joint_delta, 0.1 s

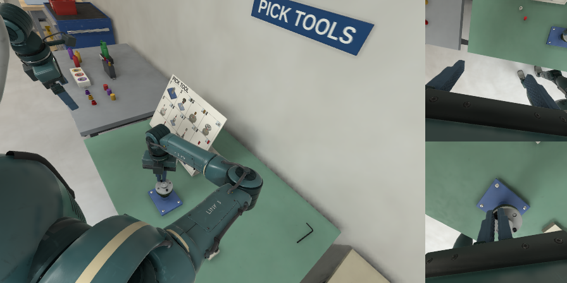R joints 75 21 -92 95 -104 84 55, 428 -36 101, -1 0 -100, 34 -94 -1, 8. L joints 117 63 -88 122 98 -97 -155, 404 254 379, 30 2 -95, -54 -82 -19, 110. Torso joints 496. Base. Camera 29 -320 747, 71 20 -68, 37 -92 11

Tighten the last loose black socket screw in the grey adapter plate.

R516494479499513488213514 B500500500
